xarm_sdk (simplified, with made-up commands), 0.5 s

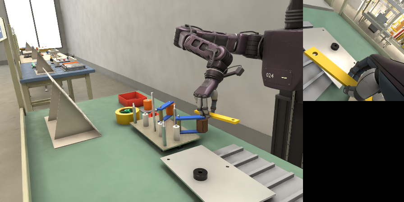R 456 0 140, -2 9 -100, 98 18 0, 16, tips 14 23 104, 21 52 105, 6 52 105, -9 35 47, -18 35 43. Base. Camera 968 615 445, -42 -86 -30, -89 46 -7
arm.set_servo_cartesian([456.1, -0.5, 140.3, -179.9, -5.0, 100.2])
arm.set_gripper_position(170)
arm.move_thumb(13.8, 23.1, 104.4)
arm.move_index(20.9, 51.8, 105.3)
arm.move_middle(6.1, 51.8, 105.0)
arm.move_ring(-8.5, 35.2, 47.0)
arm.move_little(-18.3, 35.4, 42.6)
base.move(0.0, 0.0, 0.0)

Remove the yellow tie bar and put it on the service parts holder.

arm.set_servo_cartesian([436.5, 114.7, 107.1, -180.4, -5.2, 104.9])
arm.set_gripper_position(14)
arm.move_thumb(17.5, 52.3, 92.3)
arm.move_index(17.8, 37.1, 99.5)
arm.move_middle(4.6, 37.6, 98.2)
arm.move_ring(-8.6, 35.4, 46.9)
arm.move_little(-18.0, 35.5, 42.4)
